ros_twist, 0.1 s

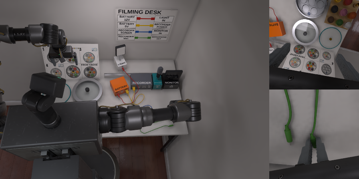R 249 -681 14, 8 -19 -98, 91 41 0, 11. L 457 10 474, 0 0 -100, 0 100 0, 110. Base. Camera -246 -240 1381, 49 -12 -87, -11 -99 8

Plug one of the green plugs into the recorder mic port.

right_twist: {linear: {x: 0.000, y: 0.000, z: 0.000}, angular: {x: 0.00, y: 0.00, z: 0.00}}
right_gripper: {position: 0.000}
left_twist: {linear: {x: 0.000, y: 0.000, z: 0.000}, angular: {x: 0.00, y: 0.00, z: 0.00}}
left_gripper: {position: 0.110}
cmd_vel: {linear: {x: 0.000, y: 0.000}, angular: {z: 0.00}}
